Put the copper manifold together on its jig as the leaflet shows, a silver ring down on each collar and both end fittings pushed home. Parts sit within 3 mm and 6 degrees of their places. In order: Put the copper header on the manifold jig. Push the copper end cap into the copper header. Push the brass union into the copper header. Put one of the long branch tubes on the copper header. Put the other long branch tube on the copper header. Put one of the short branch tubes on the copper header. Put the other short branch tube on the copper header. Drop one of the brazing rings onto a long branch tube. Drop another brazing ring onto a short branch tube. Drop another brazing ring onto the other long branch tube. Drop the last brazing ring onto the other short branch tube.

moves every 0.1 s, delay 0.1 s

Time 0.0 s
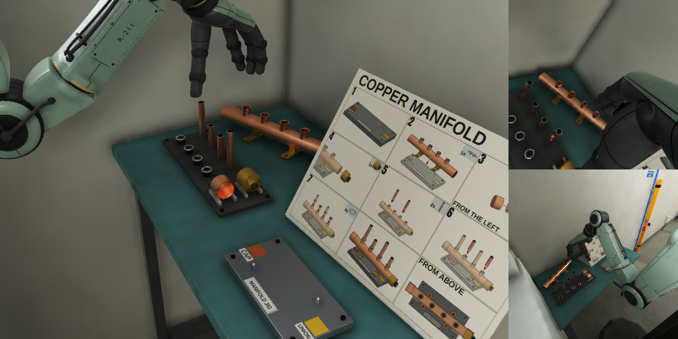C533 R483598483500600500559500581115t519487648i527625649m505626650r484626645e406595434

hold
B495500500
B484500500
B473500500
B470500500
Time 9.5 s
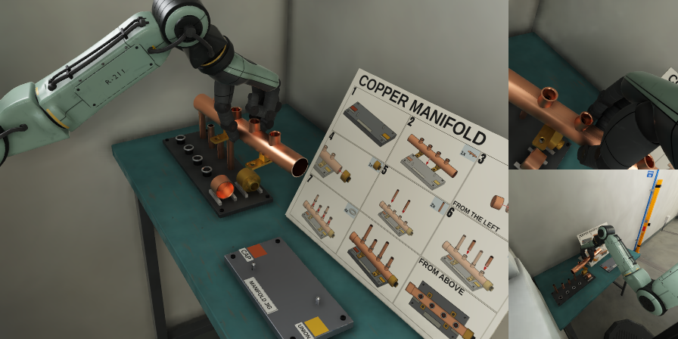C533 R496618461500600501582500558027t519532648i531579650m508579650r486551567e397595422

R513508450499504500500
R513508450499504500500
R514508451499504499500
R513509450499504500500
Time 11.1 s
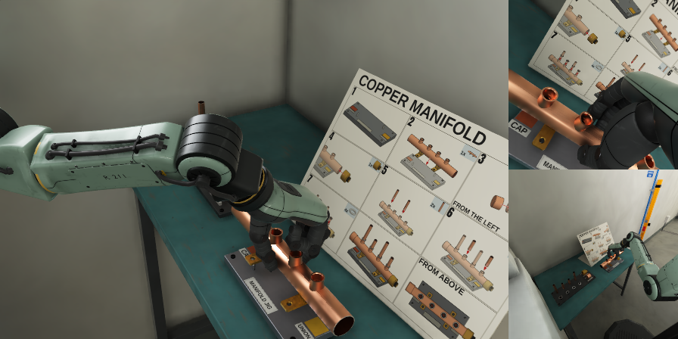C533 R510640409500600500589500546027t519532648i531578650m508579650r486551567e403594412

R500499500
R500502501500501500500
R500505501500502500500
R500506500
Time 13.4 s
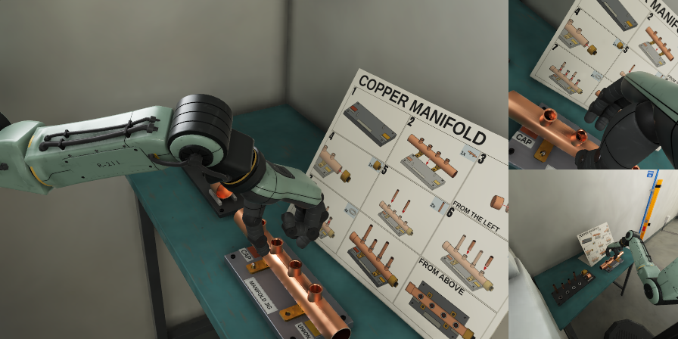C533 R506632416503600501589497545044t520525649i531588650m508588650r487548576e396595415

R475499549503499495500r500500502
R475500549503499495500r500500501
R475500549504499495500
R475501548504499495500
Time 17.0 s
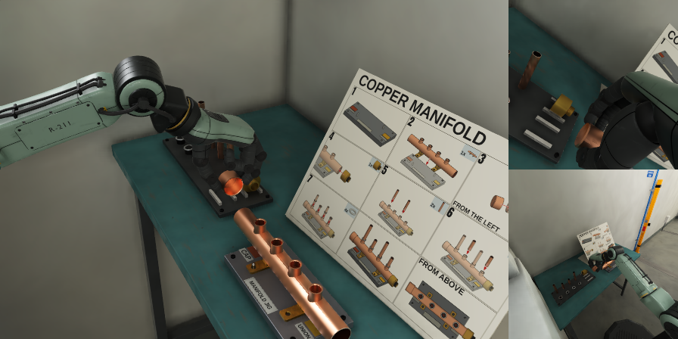C533 R489638452505600501589495544034t520529648i531582650m509582649r486550568e378596418

R504518490497501503500
R500512497
R500504499
hold
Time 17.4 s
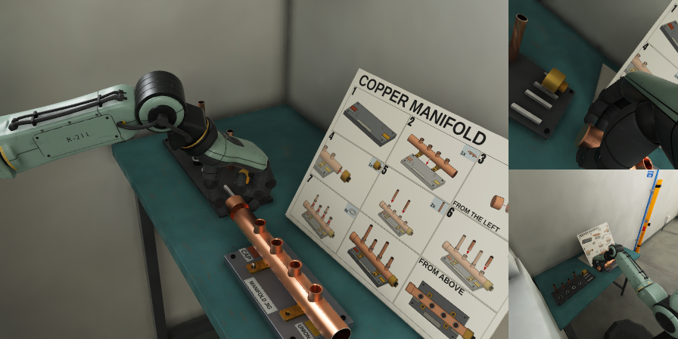C533 R490644447501600498590500543034t520529648i531582650m509582649r486552567e380596418

hold
R502500497
R503499493501499500500
R504499492
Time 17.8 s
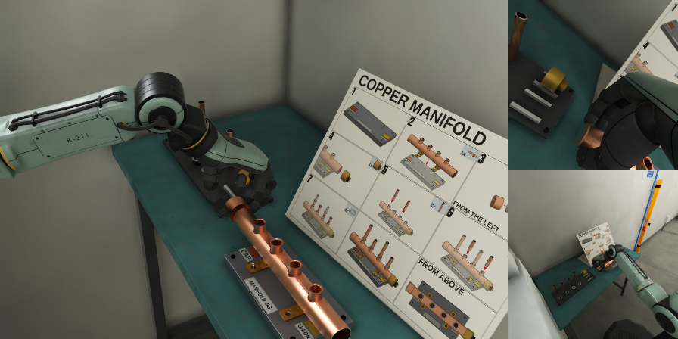C533 R491644446501600498590500543034t520529648i531582650m509582649r486552567e381596418

R504500492
R505500490
R506500488
R506500489
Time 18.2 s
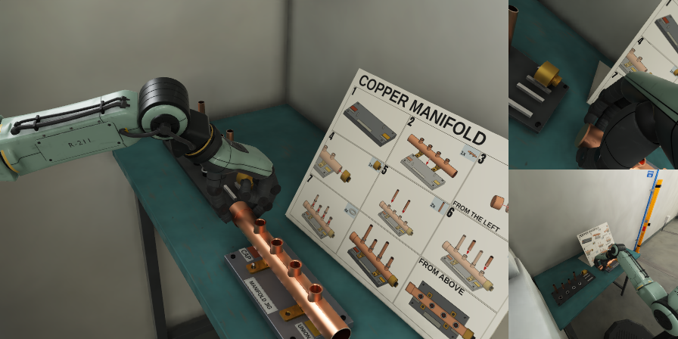C533 R493644442501600499590500544034t520529648i531582650m509582649r486552567e383596418

R505500490
R503500494
hold
hold
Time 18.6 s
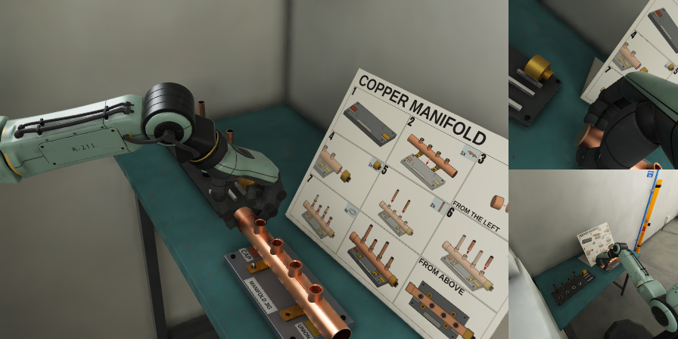C533 R494644439501600499590500544034t520529648i531582650m509582649r486552567e384596418

Rt501514497i499493498m499493498
R501500499500501500500t501500500i500499500m500499500
Rt500499500i500501500m500501500
hold
Rt499500500i500501500m500501500
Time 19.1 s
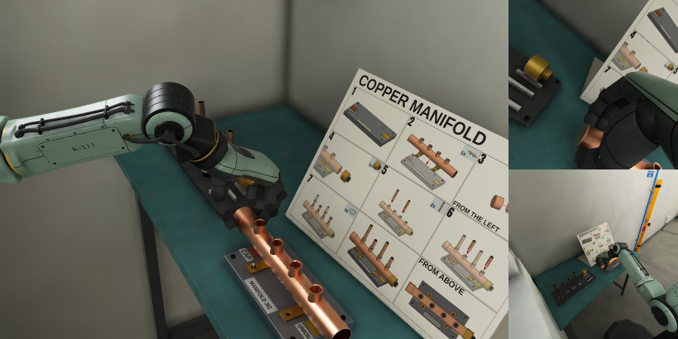C533 R495644439501600499590500544038t521526649i531583650m509584650r486552567e384596418

Ri500501500m500501500
R500498500t499496500i500505500m500505500r500500501
R500489500t499495500i500505500m500506500r500498505
R500479503t499496500m500504500r500499506
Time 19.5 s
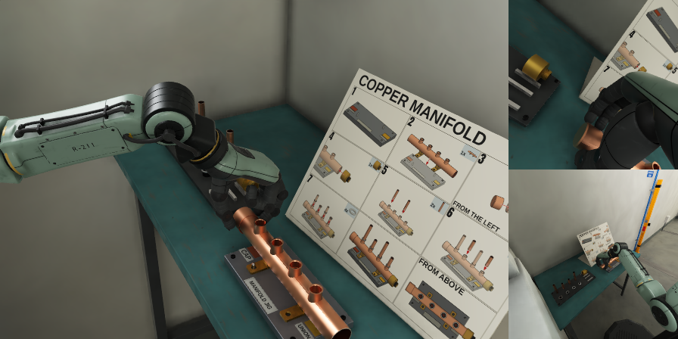C533 R495642439501600499590500544045t520523649i531588650m509588650r486552569e384596418

R500473513500499501500t500499500i500502500r500499506
R500472526m499500500r500499506
R501481538t500501500r500498505
R501493546500499500500r500498504
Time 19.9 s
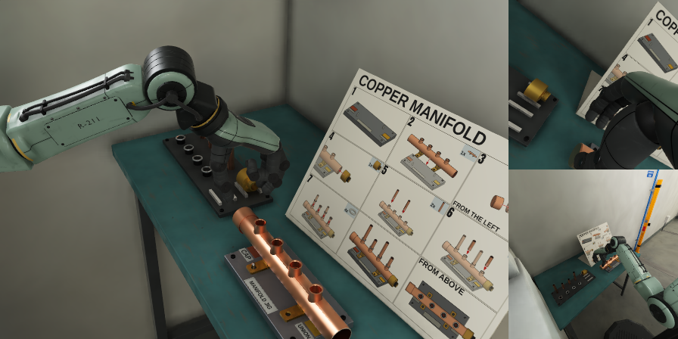C533 R495631449500600499590500544048t520522649i531589650m508590650r487550577e387596419

R501499549501499500500
R501501549501499500500
R500508545501499500500r500500501
R500514538501499500500
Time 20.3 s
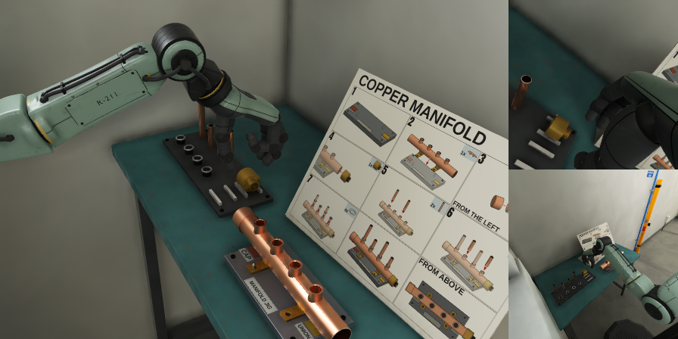C533 R495633470500600499589500545048t520523649i531589650m508590650r487548579e392596423

R500519523
R500519509
R499512501
hold
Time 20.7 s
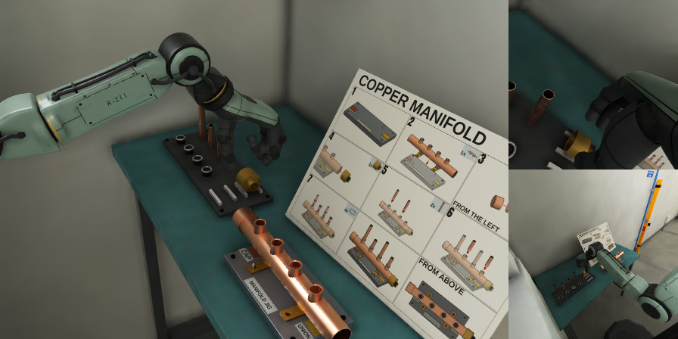C533 R495640477500600499589501546048t520523649i531589650m508590650r487548580e393595424

R500500499501500500500
hold
hold
R501510500
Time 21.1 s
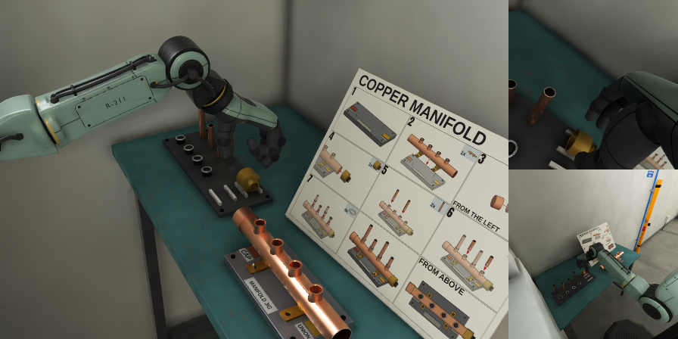C533 R495640477500600500589500546048t520523649i531589650m508590650r487548580e393595424

R500520500t500502500i500498500m500499500
R500521500t500505500i500495500m500495500
R500517500
R500510500t500505500i500495500m500495500
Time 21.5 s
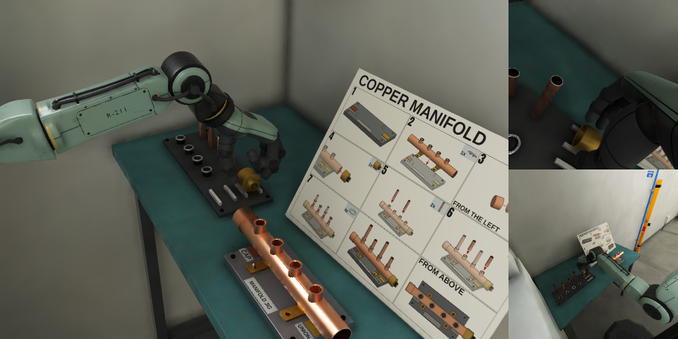C533 R495648477500600500589500546040t520526649i531585650m508586650r487548580e392596424

Rt500504500i500495500m500495500
Rt500499500i500495500m500495500
Rt500506499i499498499m500498499
Rt501517496i499493498m500494497r500500497
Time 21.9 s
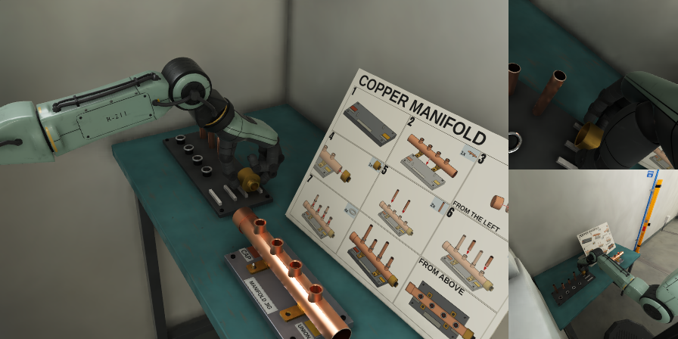C533 R495649477500600500589500546038t520526649i531583650m508583650r487548580e392596424

Rt502528493i498489497m500490496r500500496
Rt502528492i498487497m500488496
Rt502528492i498486497m499487496r500500497
R500498500r500500497
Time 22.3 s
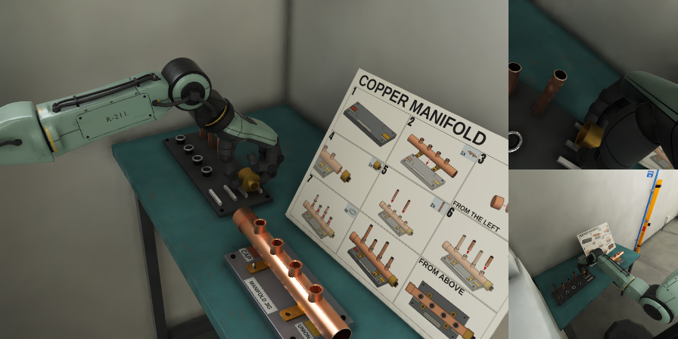C533 R495649477500600500589500546035t520529648i530583650m508583649r487548576e392596424

R500490500r500500497
R500480499r500501497
R503471491i499486496r500501497
R507468480
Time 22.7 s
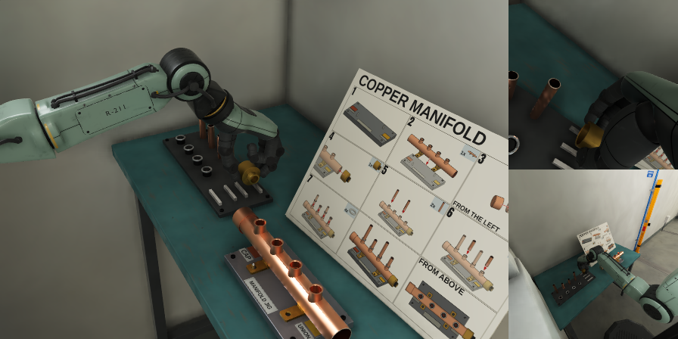C533 R495641475500600500589500546035t519529649i530583650m507583649r487549572e392596423

R512474466r500501497
R515483454
R516487449
R517488449t503528492r500501498
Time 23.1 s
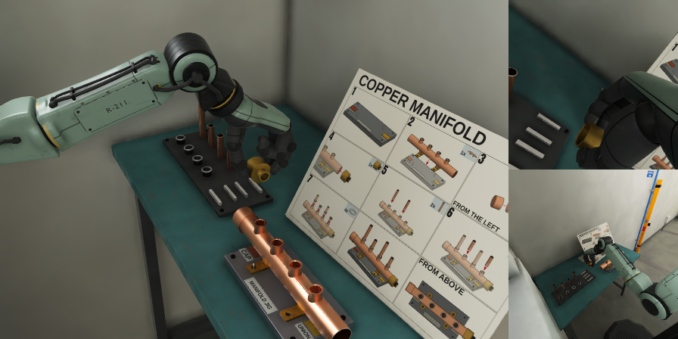C533 R501632457500600500589500546035t519529649i531582650m507583649r486550569e395595421

R517488449
R516488449
R517488449
R517488448
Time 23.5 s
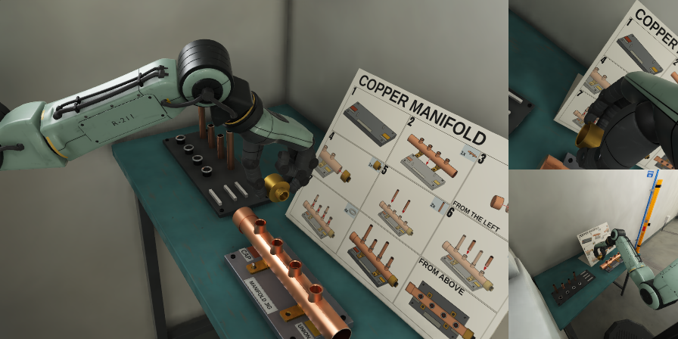C533 R509627434500600501589500546035t519529649i531582650m507583649r486551567e402594418

R516487449
R516488449499501500500
R516488449
R516487449
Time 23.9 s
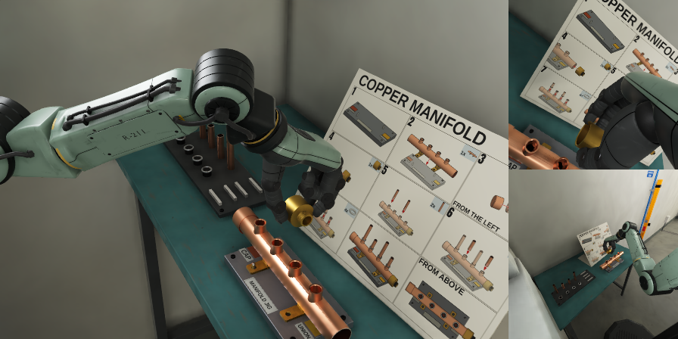C533 R516622411500600500589500546034t519529649i531582650m507583649r486551567e412591411

R517488449
R517491449
R516497449
R515505450500501500500
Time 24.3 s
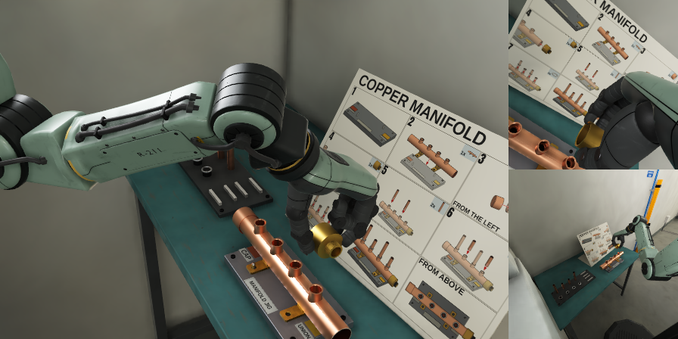C533 R524619389500600500589500546034t519529649i531582650m507583649r486551567e423585401

R514518455
R512532463
R508543475
R505547485
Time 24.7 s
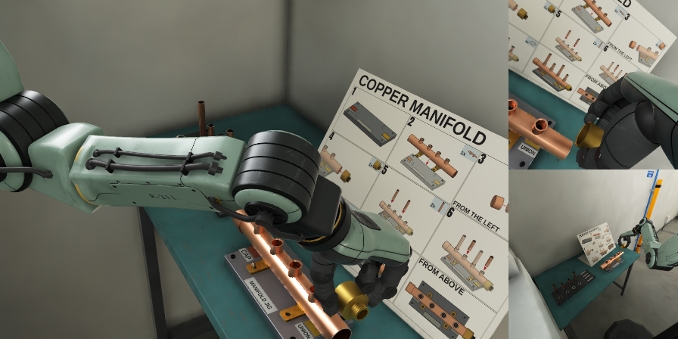C533 R529632372499600501589500545034t519529649i531582650m507583649r486551567e429580393

R502540494
R500528499
R499514501
R499504501
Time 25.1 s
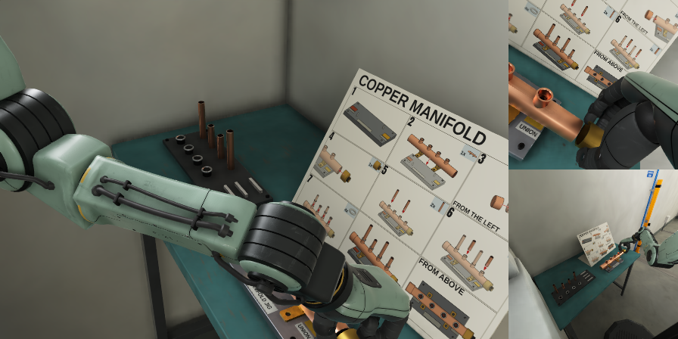C533 R530645370499600501589500545034t519529649i531582650m507583649r486551567e429580392

hold
hold
R498500504499500500500
R497500507
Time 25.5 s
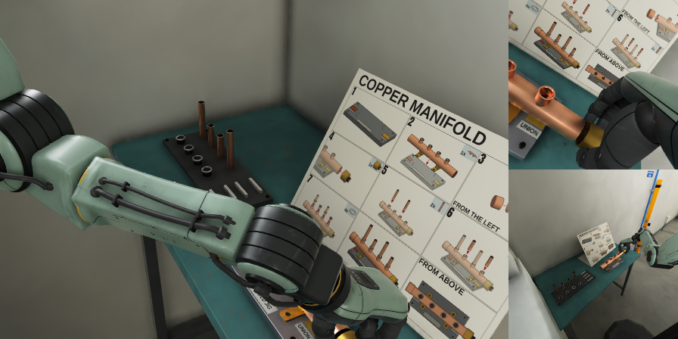C533 R529645371500600500589500545034t519529649i531582650m507583649r486551567e429580393

R496500508
R496499508
R495499510
R494500512
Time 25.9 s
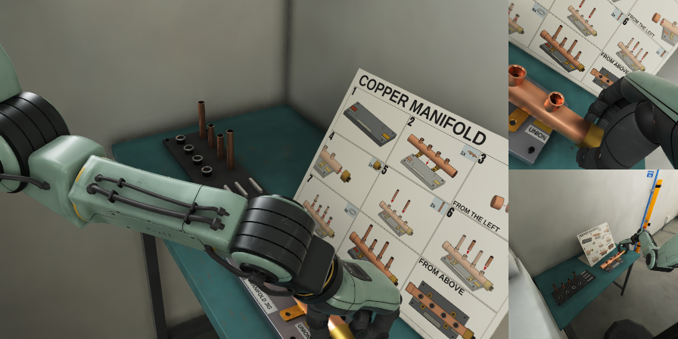C533 R527645374500600500589500545035t519529649i531582650m507583649r486551567e426582395

R494500512
R495499510
hold
R499500502
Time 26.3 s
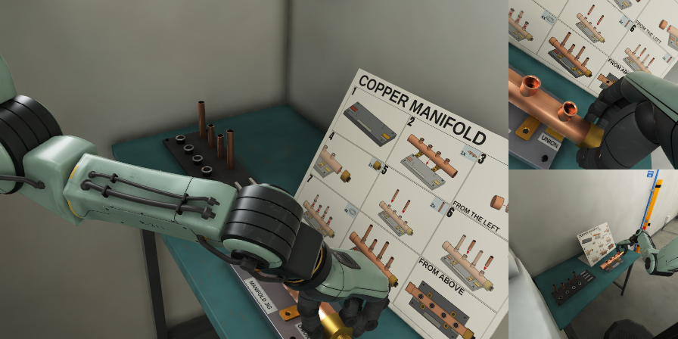C533 R526645378500600499589500545034t519529649i531582650m507583649r486551567e423585398

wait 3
Rt502515497i499493499m500494498
Rt501500500i500499500m500499500
Rt500499500i500501500m500501500
R499500501500501500500
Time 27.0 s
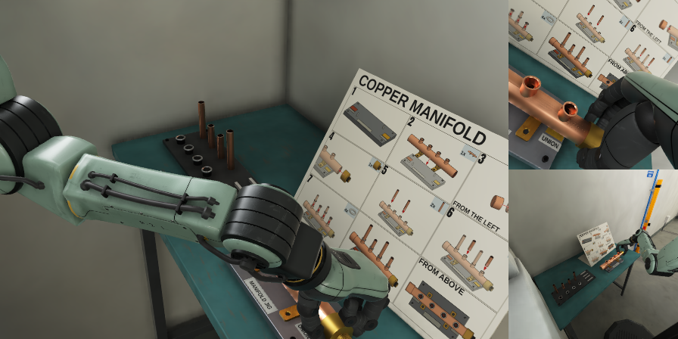C533 R526645378500600500589500545037t519527649i531583650m507583650r486551567e423585398

Rt501500500i500501500m500501500
R500500500500500500500i500501500m500501500
Rt501495500i500505500m500505500r500500501
R500498500t500494500i500506500m500506500r500498506
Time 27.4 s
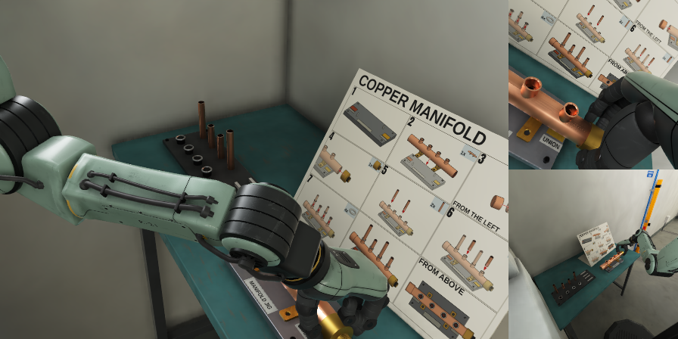C533 R525645379500600500590500544040t519526649i531585650m507585650r486551567e423585398

R500488500t500496500i500504500m500504500
R499477503500499500500t500504500i500497500m501498500r500498511
R495470515500498500500t500509500i500492500m501493500
R490470528500497500500t500507500i500490500m500490500
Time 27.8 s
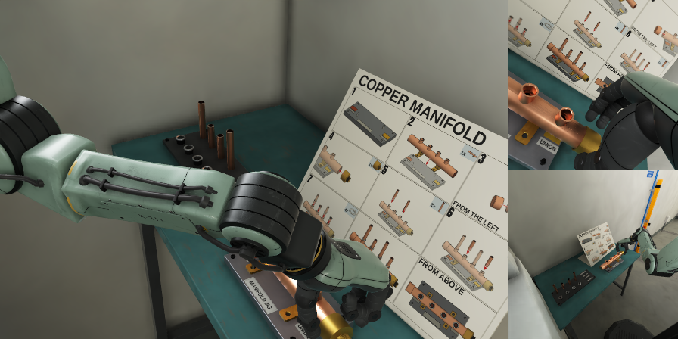C533 R525638380500600500589500545045t519524649i531587650m508588650r487548577e422585399

R486480540500495501500t500506500i500495500m500495500
R484489548500494501500t500505500i500496500m500495500
R483495550501494501500t500501500i500499500m501500500
R483496550501495500500t501506498i500495499m500496499r500500499
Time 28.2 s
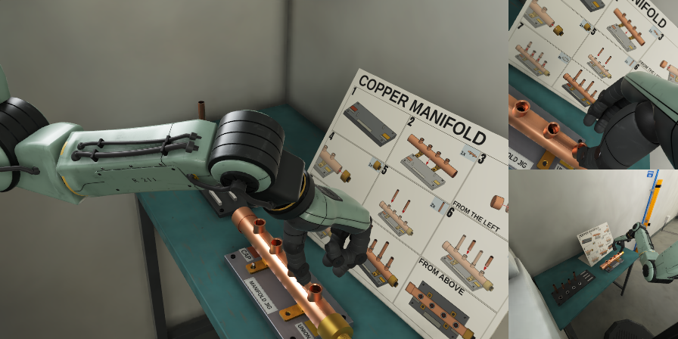C533 R519630398500600499586500551029t519532649i531579650m508580650r487549580e415590407

R483495550501495500500t500502500i500499500m500499500r500499500
R482494550501494501500t501506498i500497499m499497499r500500499
R483495550501494501500t501511498i499495499m499495499r500500497
R484495550501494500500t500499500i500501500m500500501r500500501
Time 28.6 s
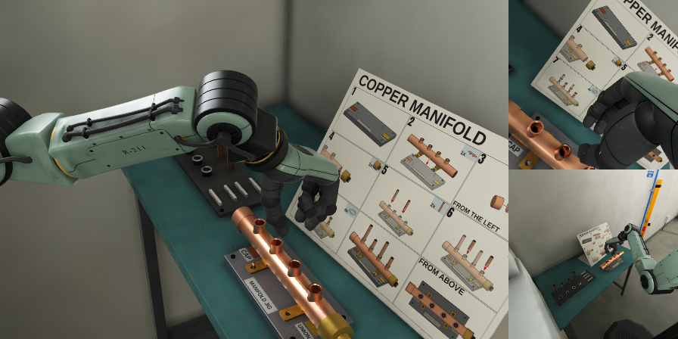C533 R511627420500600499581500558021t520537648i531576649m508578649r487548579e407593414

R483495550501494500500i500503501
R483494550501494501500t499493502r500500502
R483494550501494501500m500501500
R483494549501495500500
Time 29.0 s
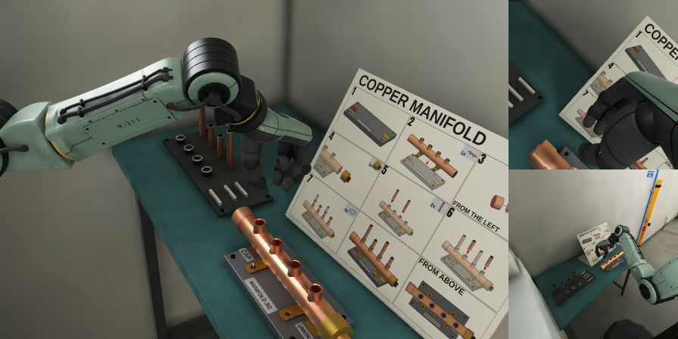C533 R504625442500600499576500565024t520535648i531578650m508578650r487548580e402594419

R483495549501495500500
R484495550501494500500
R484494549501494500500
R483494549501494500500
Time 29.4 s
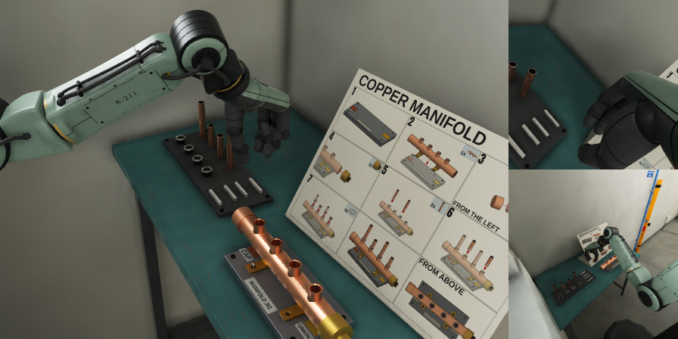C533 R496622464500600499570500571025t519534649i531578650m508578650r487548580e399594423

R483494549501494500500
R484495550501495500500
R485501547501495500500
R486509542501495501500
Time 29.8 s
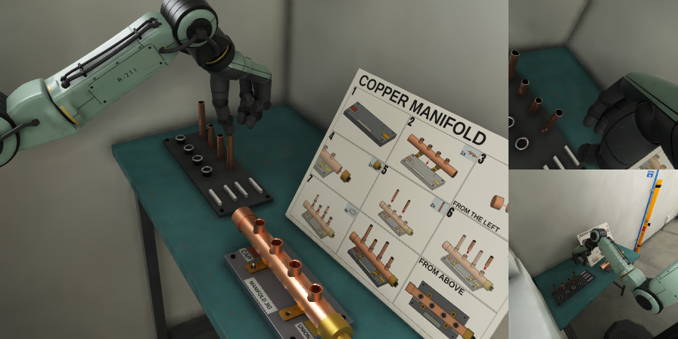C533 R489620486500600500564500577025t519534649i531578650m508578650r487548580e400594428

R491517526
R496519511501499500500
R498513502
hold
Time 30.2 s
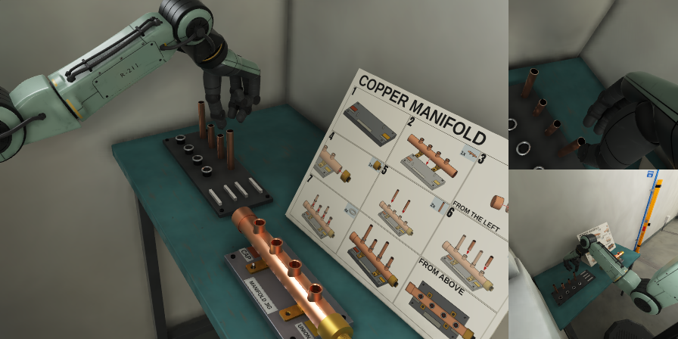C533 R485627496499600499561501579025t519534649i531578650m508578650r487548580e399594429

hold
hold
R501509500
R501518499
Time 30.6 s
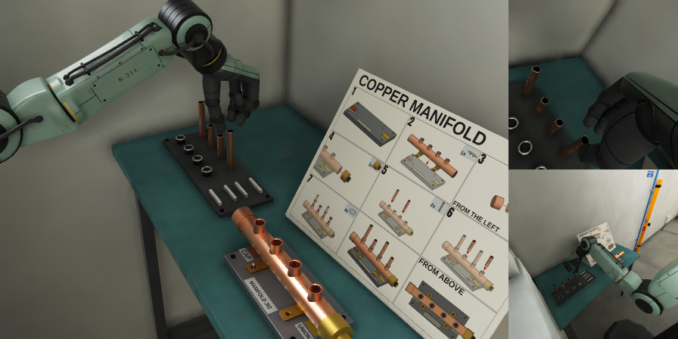C533 R485628496500600500561500579025t519534649i531578650m508578650r487548580e398594428

R500524499
R500526500t500503500i500498500m500498500
R500523500t500506500i500495500m500495500
R499516500t500506500i500495500m500495500
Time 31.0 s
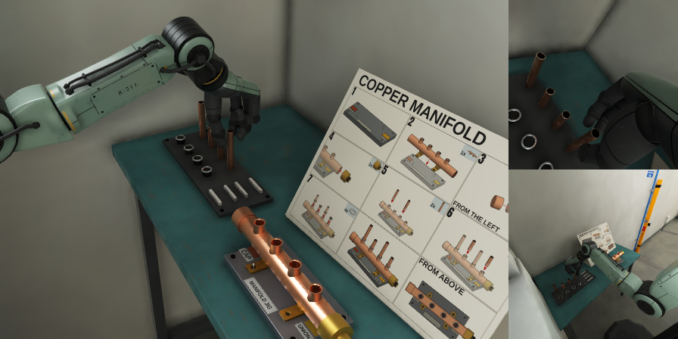C533 R485639495499600500561500579023t520535649i531577650m508577650r487548580e397595427

R499508500t500505500i500494500m500494500
Rt500505500i500494500m500494500
Rt500505500i500494500m500494500
Rt500505500i500494500m500494500
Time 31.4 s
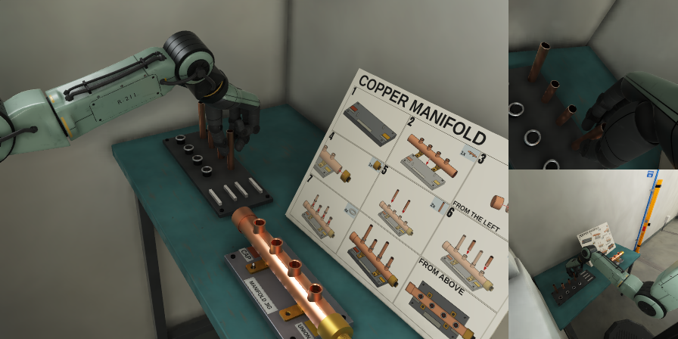C533 R485642496500600500561500579009t520542649i531570650m508570650r487548580e396595427

Rt500500499i500494500m500500499
Rt500504498i500498499m500498498
Rt500509497i499498498m500496498r500500498
Rt501511497r500500496
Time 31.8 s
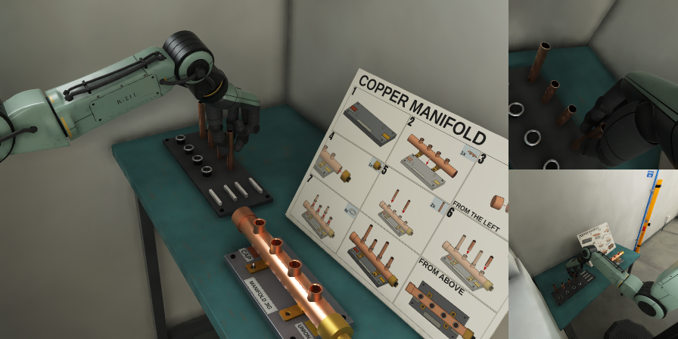C533 R485642496500600500561500579006t519542649i531566650m508569650r487548580e396595427

R500498500t501508498
R500489500i499497499r500500496
R501478499r500500497
R501468496r500500497
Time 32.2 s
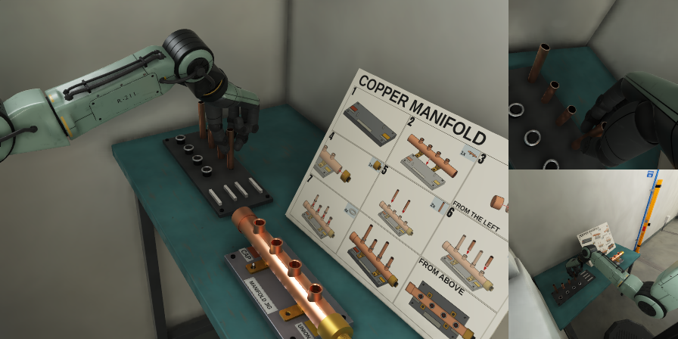C533 R485638496500600500561500579005t520544649i531567650m508569650r487548575e397595427

R502463490r500501497
R506471474t500508498i499496499m499494498r500501497
R510482458t500509497m499494497r500501497
R511488450r500501497
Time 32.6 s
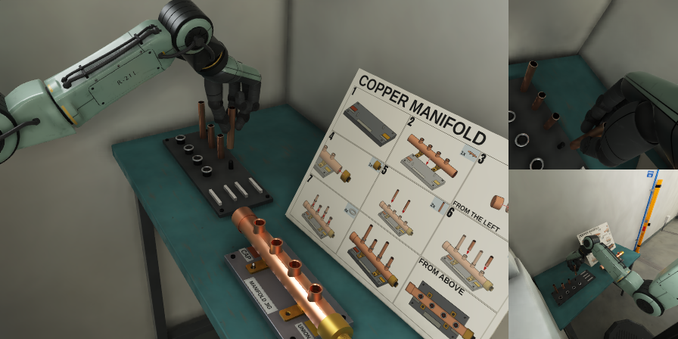C533 R487625487500600500561500579005t520544649i530567650m508568651r486549571e398595426

R511490448
R510490449499500501500r500501498
R510490449
R511490449
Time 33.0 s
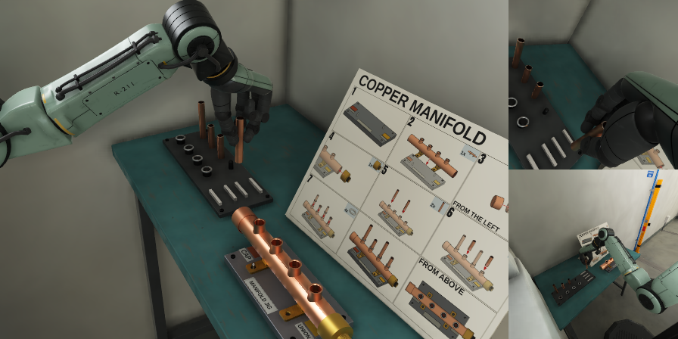C533 R492620465500600501561500579005t520544648i530567650m508568650r486550568e399594422

R512490448
R512490449
R511491449499500501500
R510497451
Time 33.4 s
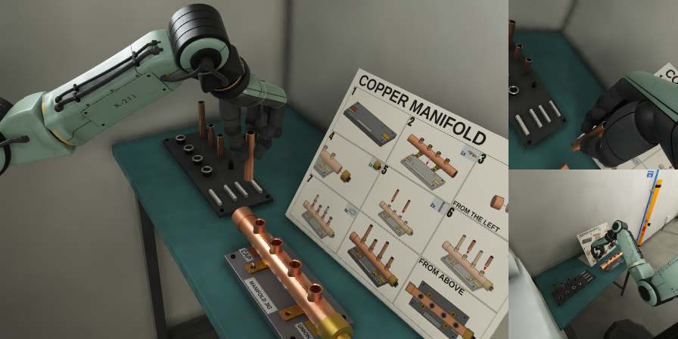C533 R497616443500600501561500579005t520544648i530567650m508568650r486551568e405593417

R509505456
R506514472
R503518488
R500513497
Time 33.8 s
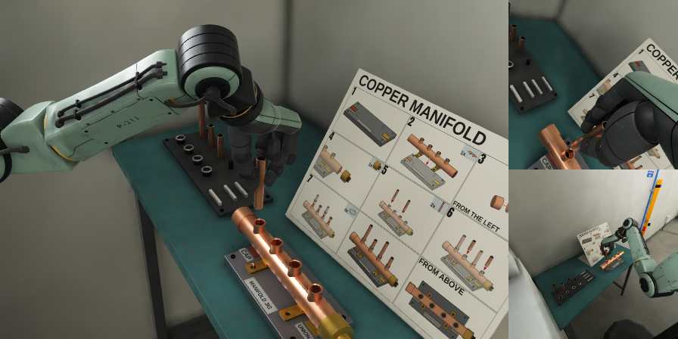C533 R500619428499600501561500579005t520544648i530567650m508568650r486551568e407593414

R500504500
hold
hold
R500500499501500499500
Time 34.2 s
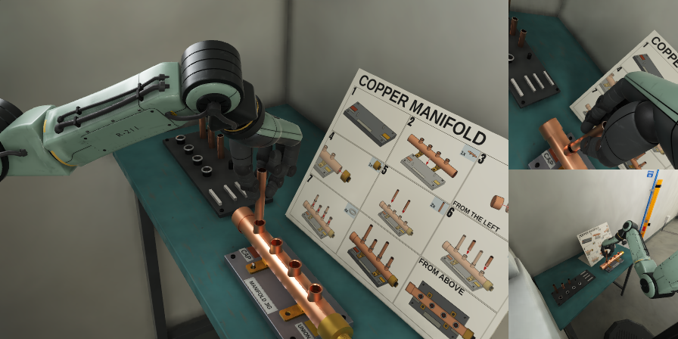C533 R500621427499600500561501579005t520544648i530567650m508568650r486551568e407593414

R499501499501500498500
R498501499501500498500
R498501499502500498500
R499502499502500497500
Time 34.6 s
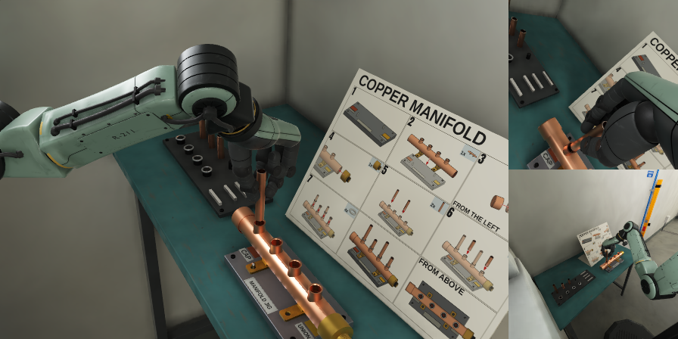C533 R500622427501600502561498579005t520544648i530567650m508568650r486551568e404593413

R499504500
R500506500501500499500t499509498i499495498r500501500
R500507500
R500508500
